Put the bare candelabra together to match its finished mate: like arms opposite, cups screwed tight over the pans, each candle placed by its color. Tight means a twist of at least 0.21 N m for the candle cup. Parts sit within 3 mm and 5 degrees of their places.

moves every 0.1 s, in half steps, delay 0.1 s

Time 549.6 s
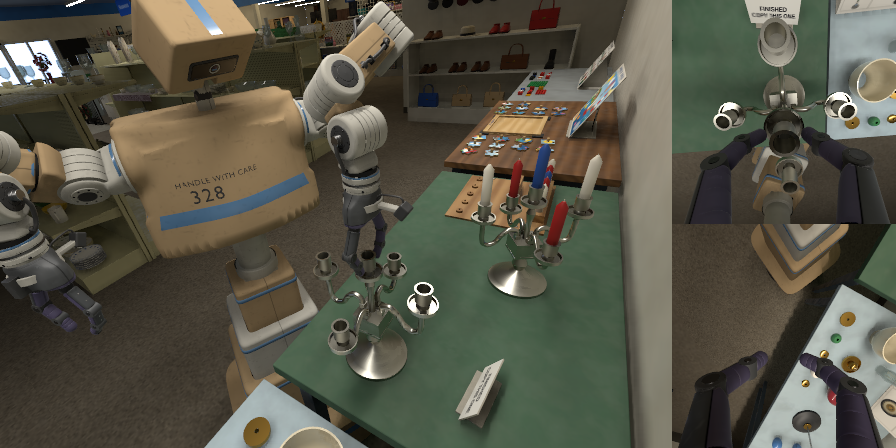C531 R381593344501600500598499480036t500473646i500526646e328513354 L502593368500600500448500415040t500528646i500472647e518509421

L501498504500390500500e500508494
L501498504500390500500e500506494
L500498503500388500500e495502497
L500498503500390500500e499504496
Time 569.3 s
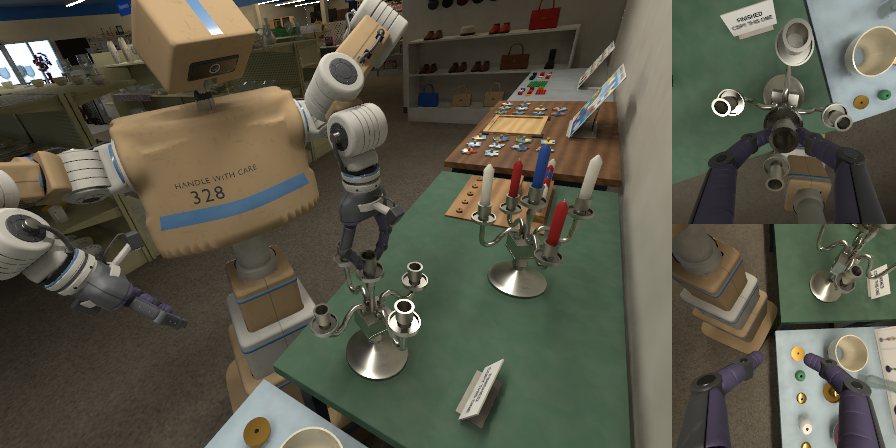C531 R420595347541587528573487433046t500468646i500531646e337525343 L502592369500600501420500440022t500520645i500481646e516505423

R569502508520526480500t500498500i500502500
R567502509520526480500
R567502509521526478500t500498500i500503500e515536487
R567502509521526478500
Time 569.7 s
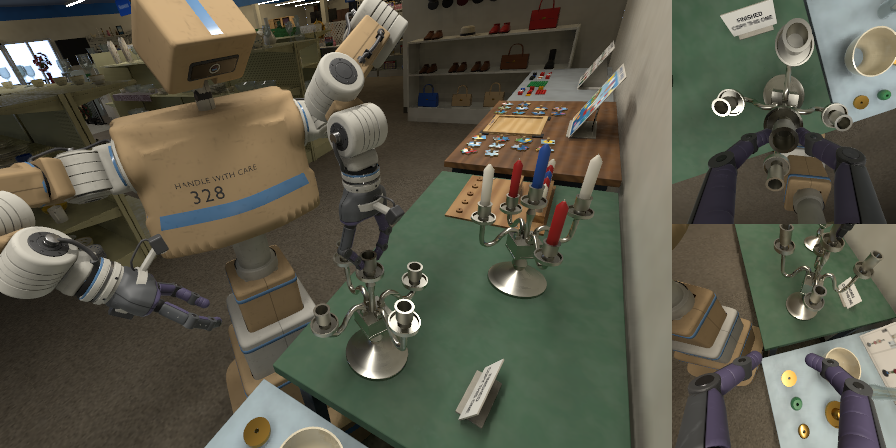C531 R436596348559574531556490418050t500466646i500533646e340534339 L502592369500600500420500440022t500520645i500481646e516505423

R569502511520526480500t500498500
R569504511521526481500
R566506511518524481500i500501500
R563514513514520485500
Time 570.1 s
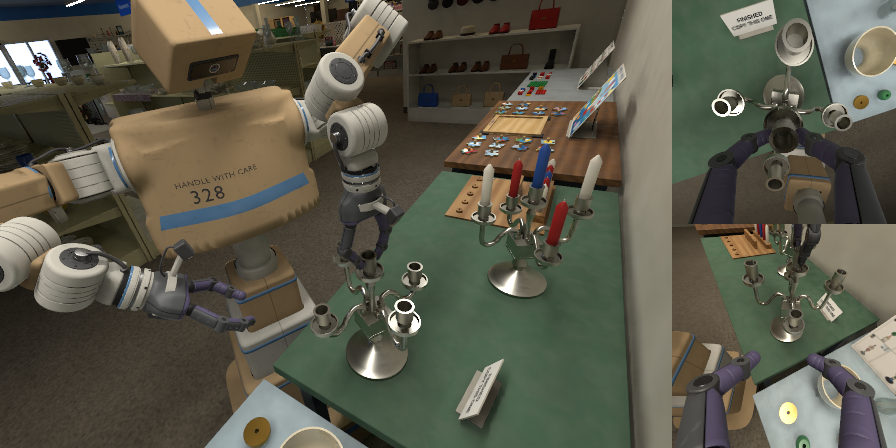C531 R449596349572563530542496409054t500464646i500535646e344540337 L502592369500600500420500440022t500520645i500481646e516505423

R563524516509514489500
R561536520
R557542522
R551540521
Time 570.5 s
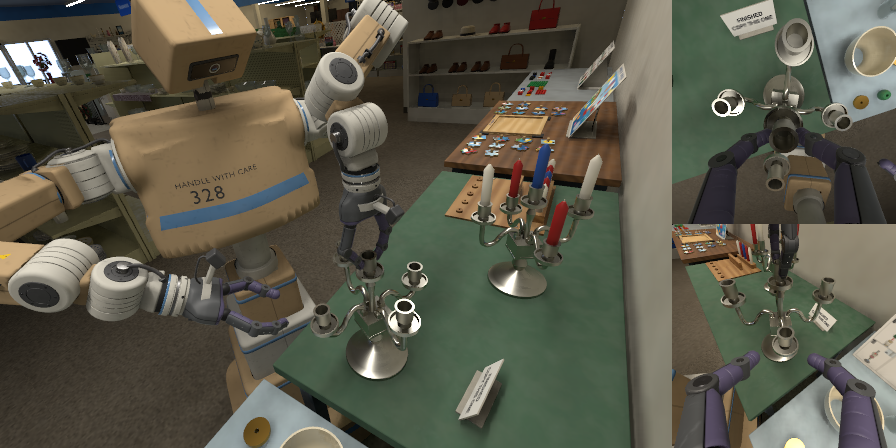C531 R462601352579555527532501405055t500464646i500535646e352548335 L502592369500600500420500440022t500520645i500481646e516505423

R546534521
R537528518
R532522515
R526516511 Lt500476489i500536481
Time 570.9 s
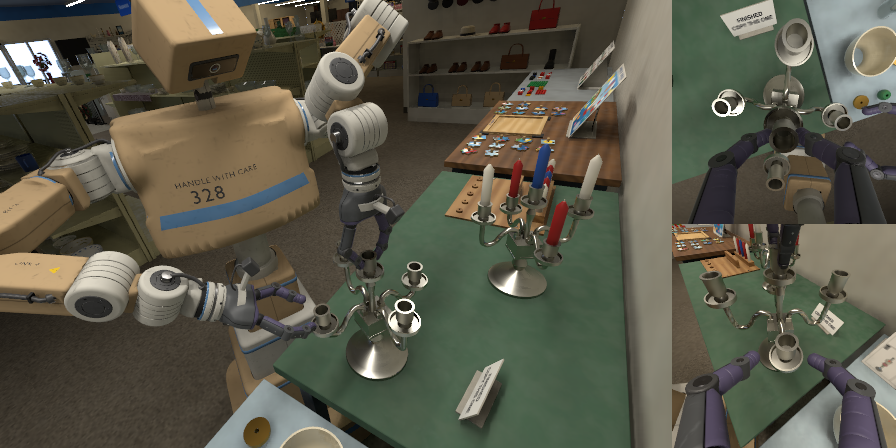C531 R472609355579555527532500405055t500464646i500535646e362554334 L502592369500600500420500440022t500520645i500481646e516505423

R521510511
R512504508
R508502506
hold
